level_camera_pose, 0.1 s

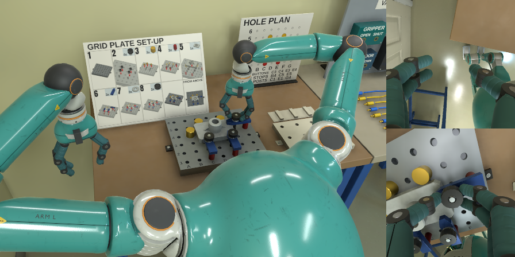R 167 698 892, 0 100 -1, 100 0 -8, 24, tips 0 -20 145, 12 20 146, -12 21 146. L -245 599 560, 0 100 0, 92 0 40, 54, tips 0 36 145, 12 -34 146, -12 -35 146. Base. Camera 787, 2 65 76, 100 -3 0
R542674473500600499600500492024t500500500i500500500m500500500 L439650390500600500592500540054t500500500i500500500m500500500 B500500500

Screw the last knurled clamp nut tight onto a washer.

R542674473500600499600500495026t500498500i500502500m500502500 Lt500501500m500499500
